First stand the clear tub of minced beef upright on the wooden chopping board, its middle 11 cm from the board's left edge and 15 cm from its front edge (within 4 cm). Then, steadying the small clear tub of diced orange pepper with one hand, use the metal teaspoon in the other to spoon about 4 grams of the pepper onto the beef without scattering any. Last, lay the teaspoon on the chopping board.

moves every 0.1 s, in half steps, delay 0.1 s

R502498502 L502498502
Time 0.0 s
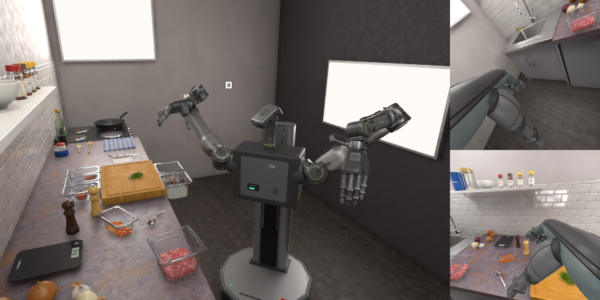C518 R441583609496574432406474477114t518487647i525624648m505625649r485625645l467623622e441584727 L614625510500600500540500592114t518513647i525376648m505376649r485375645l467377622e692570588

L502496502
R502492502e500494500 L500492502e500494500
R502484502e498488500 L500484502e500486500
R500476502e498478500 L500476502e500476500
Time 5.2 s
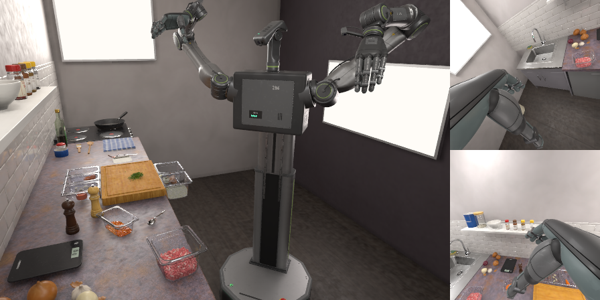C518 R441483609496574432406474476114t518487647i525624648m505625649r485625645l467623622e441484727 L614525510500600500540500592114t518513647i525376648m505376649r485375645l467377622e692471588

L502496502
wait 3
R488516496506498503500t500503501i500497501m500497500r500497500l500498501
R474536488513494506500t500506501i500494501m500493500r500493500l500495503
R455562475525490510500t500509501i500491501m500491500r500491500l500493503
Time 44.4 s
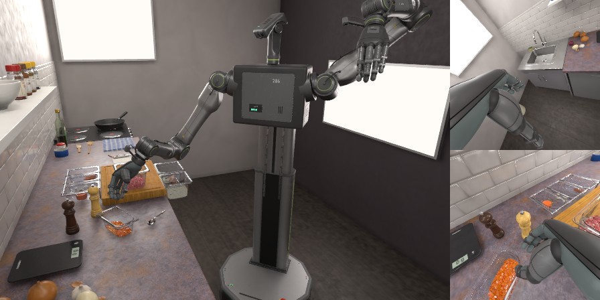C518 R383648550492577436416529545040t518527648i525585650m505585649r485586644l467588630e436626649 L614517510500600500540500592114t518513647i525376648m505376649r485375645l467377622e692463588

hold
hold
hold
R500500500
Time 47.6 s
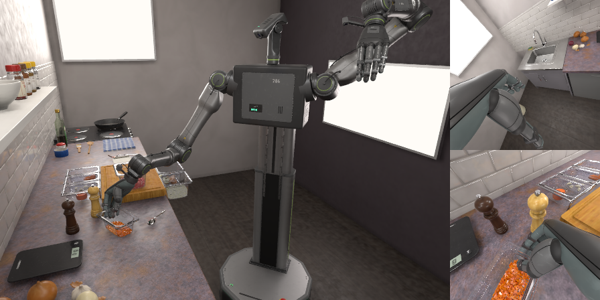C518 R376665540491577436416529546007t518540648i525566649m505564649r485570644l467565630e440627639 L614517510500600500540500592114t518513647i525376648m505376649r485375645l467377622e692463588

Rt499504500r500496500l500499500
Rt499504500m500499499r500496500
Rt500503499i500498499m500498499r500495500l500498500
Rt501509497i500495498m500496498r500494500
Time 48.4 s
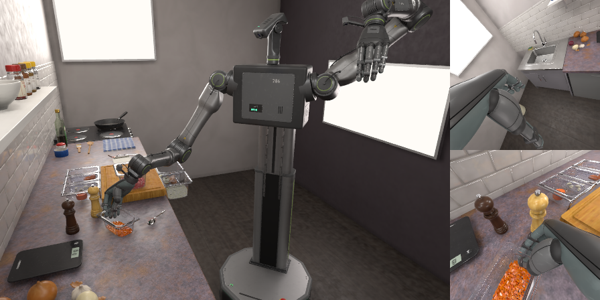C518 R376665540491577436416529546001t519546647i525566648m505562649r485560644l467562630e440627639 L614517510500600500540500592114t518513647i525376648m505376649r485375645l467377622e692463588

hold
hold
R502496502t501512496i500496498
R502488500498500498500t501514495i500495498
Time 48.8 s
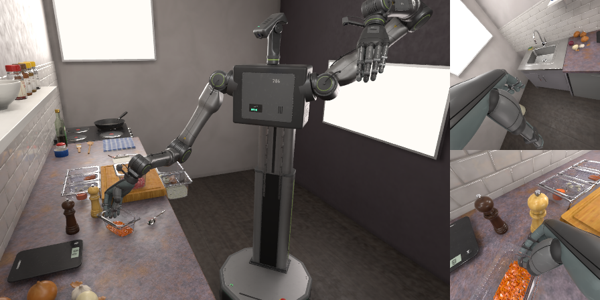C518 R376665540491577436416529546001t518545647i524565648m505562649r485560644l467562630e440627639 L614517510500600500540500592114t518513647i525376648m505376649r485375645l467377622e692463588

R504474499t502516495i500494498m501493497
R505458497
R507450497
R506450499t501512496i500495498
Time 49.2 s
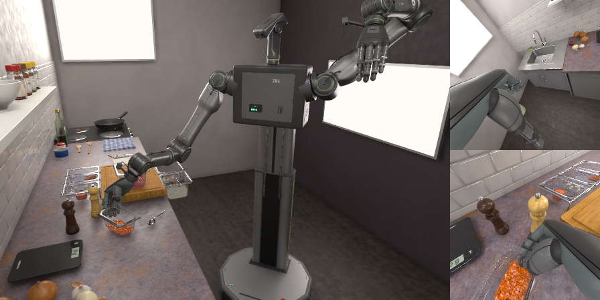C518 R377660539492577436416529546001t518546647i525565648m505563650r485560644l467562630e438626639 L614517510500600500540500592114t518513647i525376648m505376649r485375645l467377622e692463588

R504458499t502514495i499494498m500492496
Rt502515494i499493497
R502486500
hold
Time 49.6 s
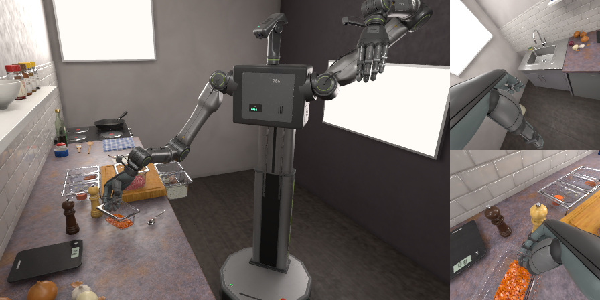C518 R378655539492577436416529546000t518546647i524565648m505562649r485560644l467562630e437625638 L614517510500600500540500592114t518513647i525376648m505376649r485375645l467377622e692463588

R502496502
hold
R502498502498500498500
hold
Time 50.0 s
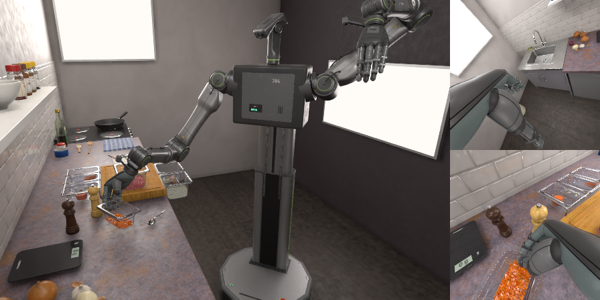C518 R378655539492577436416529546000t518545647i524565648m505562649r485560644l467562630e437625638 L614517510500600500540500592114t518513647i525376648m505376649r485375645l467377622e692463588

hold
R500498502498500500500
hold
hold
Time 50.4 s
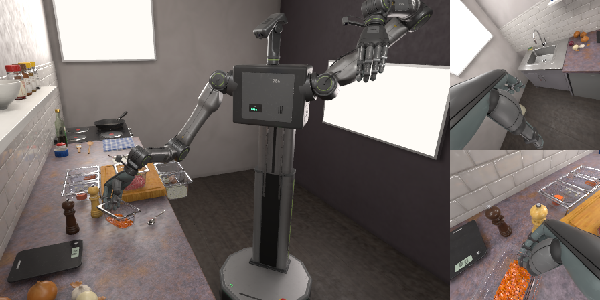C518 R378655539492576436416530546000t518545647i524565648m505562649r485560644l467562630e437625639 L614517510500600500540500592114t518513647i525376648m505376649r485375645l467377622e692463588

hold
hold
hold
hold
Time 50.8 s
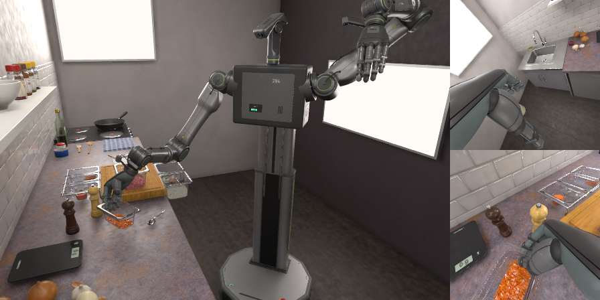C518 R378655539492576436416530546000t518545647i524565648m505562649r485560644l467562630e437625639 L614517510500600500540500592114t518513647i525376648m505376649r485375645l467377622e692463588

hold
R515492494500496500500
R529488484500492500500
R552482468500484500500
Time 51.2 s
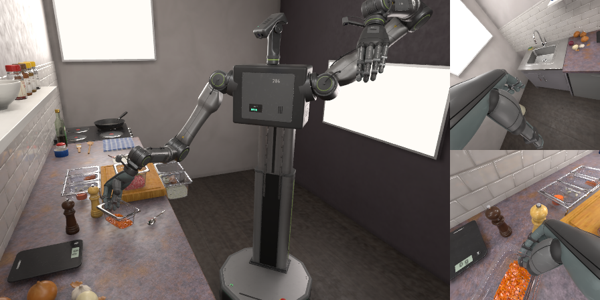C518 R378655538493576436416530545000t518545647i524565648m505562649r485560644l467562630e438625638 L614517510500600500540500592114t518513647i525376648m505376649r485375645l467377622e692463588

R568478456500478500500
R581482446500472500500
R588488439500466500500
R591500435500460500500
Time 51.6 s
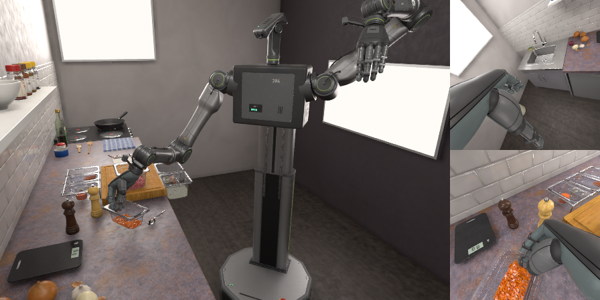C518 R391652530502577436410529532000t518545647i524565648m505562649r485560644l467562630e443627634 L614517510500600500540500592114t518513647i525376648m505376649r485375645l467377622e692463588

R591506433498456500500
R591512433498454500500
R589514433498454500500
R582516438498458500500
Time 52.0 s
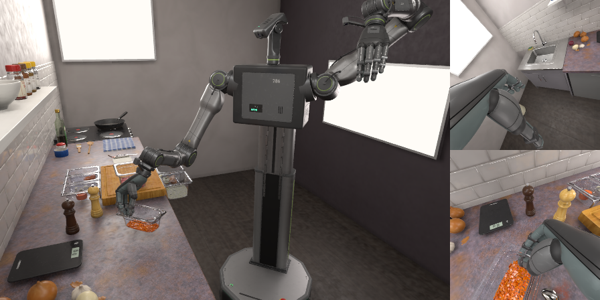C518 R405654520516577438405529512000t518545647i524565648m505562649r485560644l467562630e450630628 L614517510500600500540500592114t518513647i525376648m505376649r485375645l467377622e692463588

R576518443498462500500
R561522457498472500500
R550528467498482498500
R536534479500490498500
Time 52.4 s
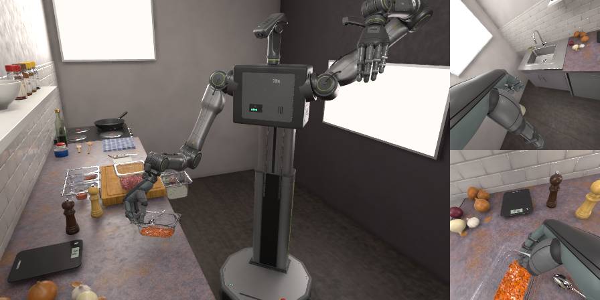C518 R419658510528576442405529492000t518545647i524565648m505562649r485560644l467562630e456631624 L614517510500600500540500592114t518513647i525376648m505376649r485375645l467377622e692463588

R526536486
R513532494
R506528499
R502518502498500500500
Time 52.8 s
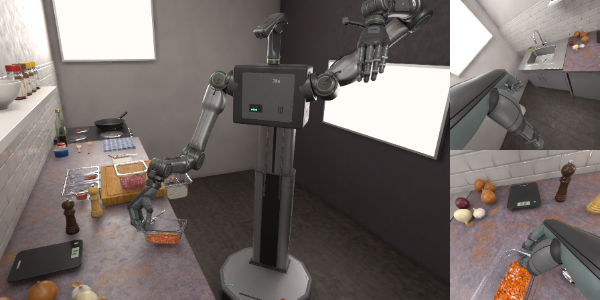C518 R422663508530577443405529490000t518545647i524565648m505562649r485560644l467562630e459631622 L614517510500600500540500592114t518513647i525376648m505376649r485375645l467377622e692463588

hold
hold
hold
hold
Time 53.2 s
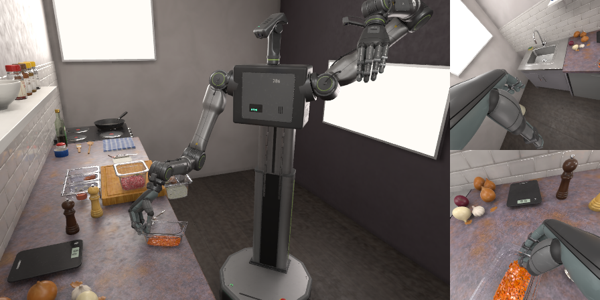C518 R422665508530576443405529490000t518545647i524565648m505562649r485560644l467562630e460632623 L614517510500600500540500592114t518513647i525376648m505376649r485375645l467377622e692463588

Rt501509498i500496499m500495498
R500498502500500500500t500501500i500499500m500499500
Rt500499500i500501500m500501500r500501500l500501500
hold
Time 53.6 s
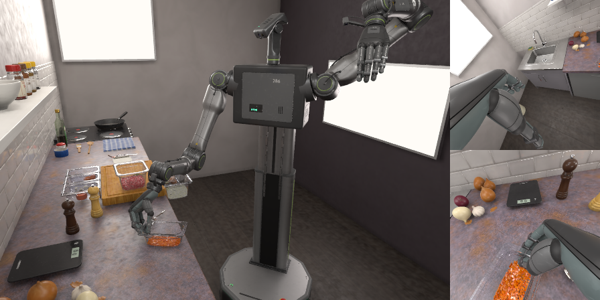C518 R422665508530576443405529490002t518544648i524566648m505562650r485560644l467562630e460632623 L614517510500600500540500592114t518513647i525376648m505376649r485375645l467377622e692463588

Rt500500499i500501499m500501499r500502500l500502500
Ri500501500m500501500r500502500l500502500
Rt500496500i500504500m500505500r500504500l500504500
Rt500491500i500509501m500511500r500509500l500508500
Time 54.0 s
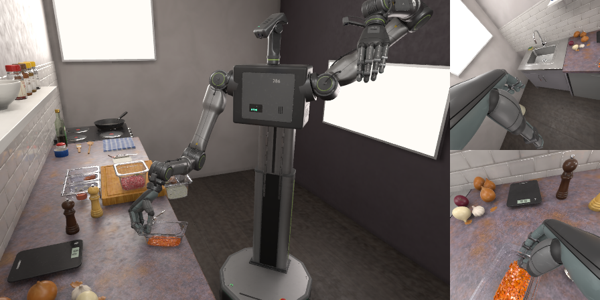C518 R422665508530576443405529490005t518543647i524567648m505564649r485562644l467564629e460632622 L614517510500600500540500592114t518513647i525376648m505376649r485375645l467377622e692463588

Rt500488501i500513501m500513500r500510499l500515500
Rt500488501i500514501m500514500r500515500l498516501
Rt500491500i500511500m500511500l499514500
Rt500495500i501505500m500507500r500512501l500509500
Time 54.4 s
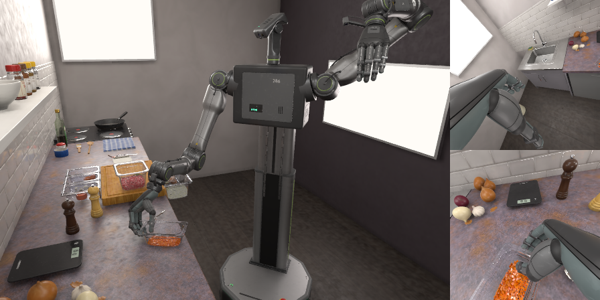C518 R422665508530576443405529490034t518530648i524583649m505580649r485577644l466581630e460632622 L614517510500600500540500592114t518513647i525376648m505376649r485375645l467377622e692463588

Rl501505500
hold
R497494506i500499500
R493480509
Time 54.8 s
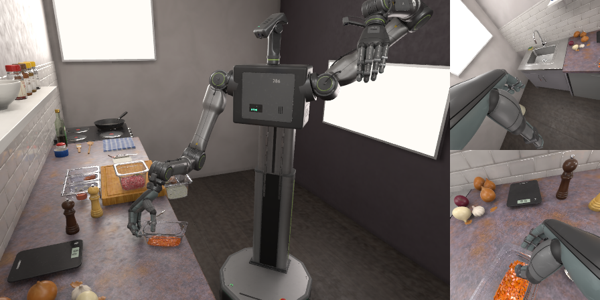C518 R422665508530576443405529490041t518526648i525585649m505585649r485585645l467588630e460632623 L614517510500600500540500592114t518513647i525376648m505376649r485375645l467377622e692463588

R489464517
R490450527
R492440537
R498434550
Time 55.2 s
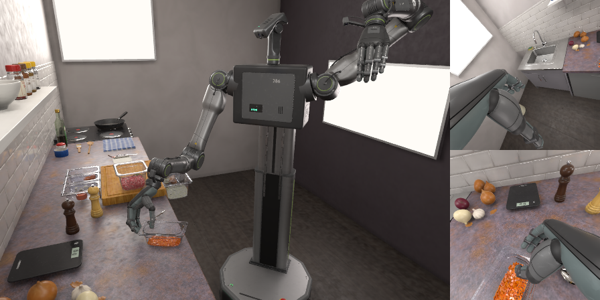C518 R421659510529576443405529490041t518526648i525585649m505585649r485585645l467588630e457631625 L614517510500600500540500592114t518513647i525376648m505376649r485375645l467377622e692463588

R501432557502500500500
R504444553
R504458541
R503476523
